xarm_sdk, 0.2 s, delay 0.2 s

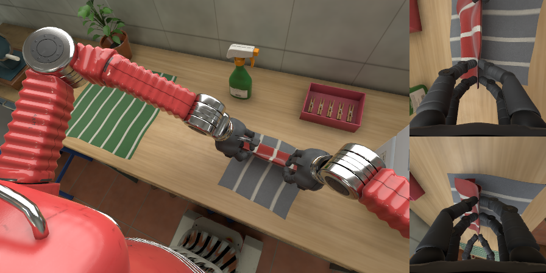R 445 -216 73, 25 28 -93, -97 7 -24, 0, tips 18 -6 148, 18 9 148, -18 9 148, -18 -7 148. L 457 -68 74, 20 -31 -93, -97 8 -23, 0, tips 19 7 149, 18 -9 149, -18 -7 148, -18 9 148. Camera 201 -158 687, 36 32 -88, 40 -90 -16
right.set_servo_cartesian([444.7, -216.2, 72.7, -165.7, 16.6, -90.2])
right.set_gripper_position(0)
right.move_thumb(18.3, -6.3, 148.2)
right.move_index(18.4, 9.5, 147.9)
right.move_middle(-18.4, 9.2, 148.3)
right.move_ring(-18.4, -7.0, 148.4)
left.set_servo_cartesian([457.3, -68.4, 73.8, -166.0, -16.3, -98.8])
left.set_gripper_position(0)
left.move_thumb(18.6, 6.9, 148.7)
left.move_index(18.4, -9.2, 148.5)
left.move_middle(-18.4, -7.2, 148.3)
left.move_ring(-18.4, 9.2, 148.2)

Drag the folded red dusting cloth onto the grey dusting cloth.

right.set_servo_cartesian([404.6, -212.6, 34.1, -167.1, 16.7, -90.6])
right.move_thumb(18.3, 3.5, 144.0)
right.move_index(18.4, -4.2, 142.1)
right.move_middle(-18.4, -4.4, 142.1)
right.move_ring(-18.4, 6.2, 142.2)
left.set_servo_cartesian([416.1, -64.2, 34.1, -167.5, -16.5, -98.4])
left.move_thumb(18.6, -3.6, 144.1)
left.move_index(18.4, 5.8, 142.3)
left.move_middle(-18.4, 6.5, 142.0)
left.move_ring(-18.4, -4.6, 142.7)
